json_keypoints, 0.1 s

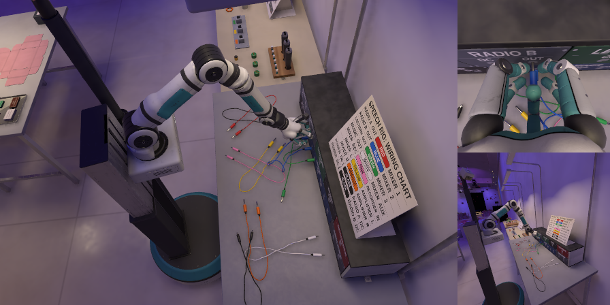R 718 9 986, 66 -14 -74, -70 -46 -54, 29, tips 0 -25 147, 24 -8 147, 13 18 147, 12 -17 93, -22 -7 147. Base. Camera 329 -766 2225, 2 54 -84, 96 -23 -13
{"arm": {"points": [639.2, 25.2, 1075.1, 735.4, 20.3, 999.3, 700.7, -2.3, 972.7], "thumb": [0.0, -24.8, 146.7], "index": [23.8, -8.0, 147.2], "middle": [12.8, 18.3, 146.8], "ring": [12.0, -16.8, 93.0], "little": [-21.8, -7.1, 146.5]}, "base": [0.0, 0.0, 0.000]}

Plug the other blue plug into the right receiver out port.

{"arm": {"points": [627.7, 26.0, 1070.5, 723.9, 22.3, 994.7, 689.4, -0.9, 968.1], "index": [24.1, -8.0, 147.7], "middle": [12.7, 18.0, 146.8], "ring": [11.9, -16.7, 93.0], "little": [-21.6, -7.1, 146.5]}, "base": [0.1, 0.0, 0.000]}
